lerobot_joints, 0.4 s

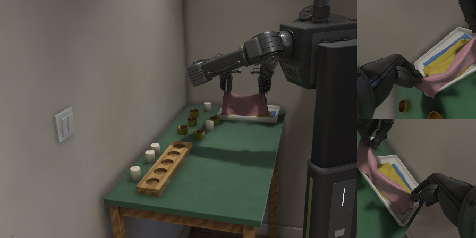R joints 102 1 -126 108 60 -77 136, 450 20 158, 0 0 -100, 94 -33 0, 0, tips 15 37 105, 18 47 107, 3 38 105, -11 38 103, -24 40 92. L joints 55 50 -68 104 55 -55 20, 542 159 157, 0 0 -100, -84 55 0, 0, tips 10 -33 105, 18 -42 105, 8 -44 106, -10 -38 102, -23 -40 92. Torso joints 864. Base. Camera -1261 1011 749, 89 -28 -35, -32 -95 -5
{"right_j1.pos": 102.2, "right_j2.pos": 1.3, "right_j3.pos": -126.0, "right_j4.pos": 108.4, "right_j5.pos": 59.8, "right_j6.pos": -76.6, "right_j7.pos": 136.3, "right_grip.pos": 0, "right_thumb_x.pos": 14.7, "right_thumb_y.pos": 37.5, "right_thumb_z.pos": 105.2, "right_index_x.pos": 18.0, "right_index_y.pos": 47.2, "right_index_z.pos": 106.9, "right_middle_x.pos": 2.9, "right_middle_y.pos": 37.9, "right_middle_z.pos": 105.3, "right_ring_x.pos": -10.8, "right_ring_y.pos": 38.0, "right_ring_z.pos": 102.5, "right_little_x.pos": -23.7, "right_little_y.pos": 39.9, "right_little_z.pos": 91.9, "left_j1.pos": 55.0, "left_j2.pos": 49.5, "left_j3.pos": -67.6, "left_j4.pos": 103.7, "left_j5.pos": 55.4, "left_j6.pos": -54.8, "left_j7.pos": 20.3, "left_grip.pos": 0, "left_thumb_x.pos": 9.8, "left_thumb_y.pos": -33.3, "left_thumb_z.pos": 104.6, "left_index_x.pos": 18.0, "left_index_y.pos": -41.6, "left_index_z.pos": 105.4, "left_middle_x.pos": 7.6, "left_middle_y.pos": -44.1, "left_middle_z.pos": 106.4, "left_ring_x.pos": -10.5, "left_ring_y.pos": -38.2, "left_ring_z.pos": 102.1, "left_little_x.pos": -22.7, "left_little_y.pos": -39.7, "left_little_z.pos": 91.9, "t1.pos": 864.0, "forward.pos": 0.0, "left.pos": 0.0, "turn_left.pos": 0.0}

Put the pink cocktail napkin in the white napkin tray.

{"right_j1.pos": 98.3, "right_j2.pos": 1.3, "right_j3.pos": -128.4, "right_j4.pos": 104.7, "right_j5.pos": 56.8, "right_j6.pos": -75.4, "right_j7.pos": 137.5, "right_grip.pos": 0, "right_thumb_x.pos": 17.3, "right_thumb_y.pos": 72.2, "right_thumb_z.pos": 85.1, "right_index_x.pos": 15.9, "right_index_y.pos": 23.6, "right_index_z.pos": 96.0, "right_middle_x.pos": 4.1, "right_middle_y.pos": 29.8, "right_middle_z.pos": 99.5, "right_ring_x.pos": -10.7, "right_ring_y.pos": 38.3, "right_ring_z.pos": 102.1, "right_little_x.pos": -23.6, "right_little_y.pos": 39.9, "right_little_z.pos": 91.9, "left_j1.pos": 54.4, "left_j2.pos": 44.5, "left_j3.pos": -69.0, "left_j4.pos": 95.4, "left_j5.pos": 57.1, "left_j6.pos": -50.6, "left_j7.pos": 13.3, "left_grip.pos": 0, "left_thumb_x.pos": 17.5, "left_thumb_y.pos": -66.8, "left_thumb_z.pos": 85.5, "left_index_x.pos": 15.5, "left_index_y.pos": -23.7, "left_index_z.pos": 96.8, "left_middle_x.pos": 4.0, "left_middle_y.pos": -31.7, "left_middle_z.pos": 99.8, "left_ring_x.pos": -10.4, "left_ring_y.pos": -37.7, "left_ring_z.pos": 101.7, "left_little_x.pos": -22.6, "left_little_y.pos": -39.7, "left_little_z.pos": 91.9, "t1.pos": 864.0, "forward.pos": -0.1, "left.pos": 0.0, "turn_left.pos": 0.0}
